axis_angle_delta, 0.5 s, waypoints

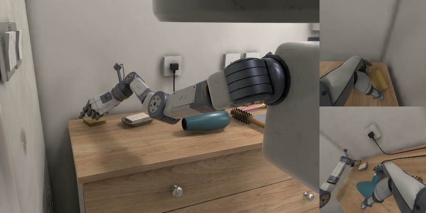R 441 -45 976, -23 92 -31, 97 20 -12, 96, tips 15 -12 123, 21 106 124, 4 106 125, -13 107 122, -28 104 102. L 659 418 892, 63 17 -76, 25 -97 -1, 65, tips 15 7 124, 15 -101 125, 6 -44 74, -10 -40 66, -22 -39 60. Camera -370 541 1234, 89 -35 -30, -36 -93 0

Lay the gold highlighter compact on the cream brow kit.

left position: 0.2 -0.2 -3.5; rotation: -0.02 0.01 1.00 1.3; gripper: 6.4; thumb: 0.0 0.0 0.0; index: 0.0 0.0 0.0; middle: 0.0 0.0 0.0; ring: 0.0 0.0 0.0; little: 0.0 0.0 0.0
